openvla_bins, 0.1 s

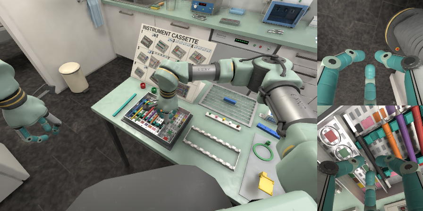R 33 55 646, 0 67 75, 5 -75 66, 22, tips 0 -19 147, 16 10 147, -17 10 147. L -362 88 479, 0 66 76, 99 -12 10, 20, tips 0 18 146, 16 -9 147, -15 -9 147. Base. Head -11 49. Camera 562, 0 -66 -75

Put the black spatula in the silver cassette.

129 129 128 128 128 128 40 128 128 128 128 128 128 128 128 128 128 128 128 128 128 128 37 128 128 128 128 128 128 128 128 128 128 128 128 128 128
